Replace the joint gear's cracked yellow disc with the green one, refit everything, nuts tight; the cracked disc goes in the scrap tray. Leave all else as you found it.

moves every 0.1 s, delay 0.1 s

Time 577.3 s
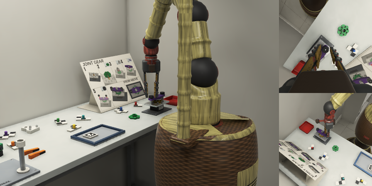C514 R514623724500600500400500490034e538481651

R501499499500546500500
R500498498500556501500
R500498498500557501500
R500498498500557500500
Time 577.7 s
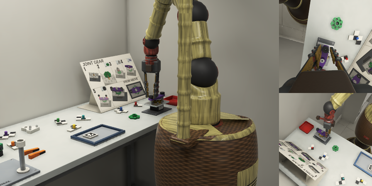C514 R514623724500600500414500551034e538481651

R500498499500557500500
R500498499500557500500
R500498499499557500500
R500499498499556500500
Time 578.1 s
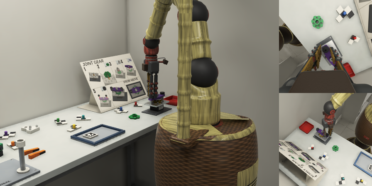C514 R514623724500600501471499596034e538481651

R500499499500557500500
R500498498500557500500
R500497499500557500500
R500498499500557500500
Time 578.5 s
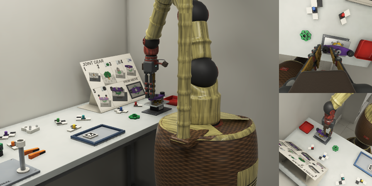C514 R514623724500600500560500580034e538481651

R500499499500557500500
R500498498500557500500
R501498498500557501500
R501498499500556501500
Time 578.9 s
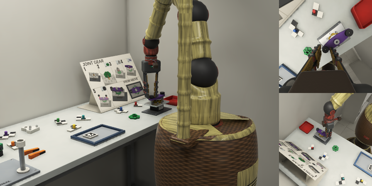C514 R514623724500600500600500509034e538481651

R501498499500556500500
R500498499499557500500
R499498498500557500500
R500499498500557500500
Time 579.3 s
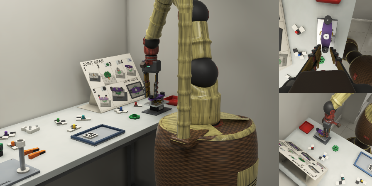C514 R514623724500600500580500441034e538481651

R500498498500557500480
R500498499500557501500
R500498499500553501500
R500499498500534500500
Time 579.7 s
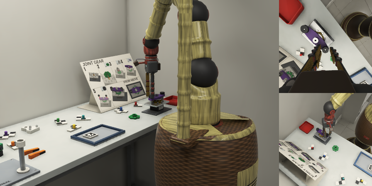C514 R514623724500600500500500400032e538481651

R500498498500509500500
R500498499500478500500
R500498499500455500500
R500498498501445500500
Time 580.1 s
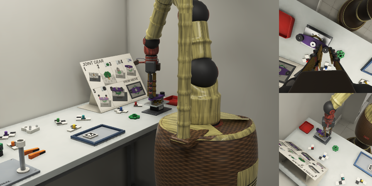C514 R514623724500600500502500400024e538481651

R500498498501443500500
R500498498501443500500
R500498498500443500500
R500498498500443500500
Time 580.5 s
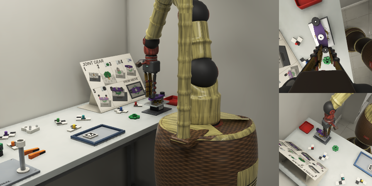C514 R514623724500600500568500427024e538481651

R500498498500443500500
R500498498500443500500
R500498498500443500500
R500498498501443500500
